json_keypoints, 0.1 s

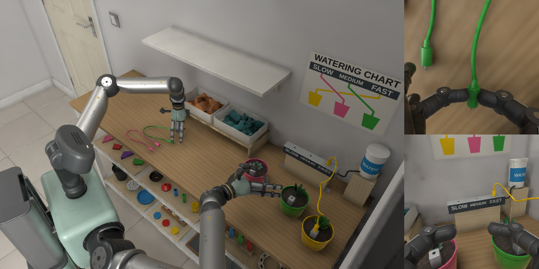R 658 -222 210, 100 4 -3, 4 -100 0, 37, tips 0 -28 129, 23 103 129, 0 27 130, -23 103 129. L 609 330 38, 0 0 -100, 70 71 0, 8, tips 0 15 129, 23 -78 145, 0 -10 131, -23 -78 145. Base. Camera 86 -764 1107, 38 63 -68, 85 -53 -3
{"right": {"points": [538.1, -227.1, 213.5, 656.7, -193.7, 209.6, 659.1, -250.2, 209.5], "thumb": [0.0, -27.5, 129.2], "index": [23.0, 102.9, 128.7], "middle": [0.0, 26.7, 130.2], "ring": [-23.0, 102.6, 129.2]}, "left": {"points": [609.3, 330.1, 158.4, 619.0, 340.1, 38.5, 599.7, 320.5, 38.4], "thumb": [0.0, 15.4, 128.7], "index": [23.0, -78.3, 144.8], "middle": [0.0, -9.8, 130.8], "ring": [-23.0, -78.2, 145.1]}, "base": [0.0, 0.0, 0.000]}

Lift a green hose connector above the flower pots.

{"right": {"points": [538.2, -227.1, 213.5, 656.8, -193.9, 209.6, 659.2, -250.0, 209.4], "thumb": [0.0, -28.1, 129.7], "index": [23.0, 102.8, 128.8], "middle": [0.0, 26.5, 130.1], "ring": [-23.0, 102.8, 129.0]}, "left": {"points": [616.9, 304.2, 162.7, 624.5, 310.8, 42.7, 609.1, 298.1, 42.7], "thumb": [0.0, 4.7, 122.6], "index": [23.0, -78.5, 144.6], "middle": [0.0, 7.1, 120.4], "ring": [-23.0, -77.7, 145.3]}}
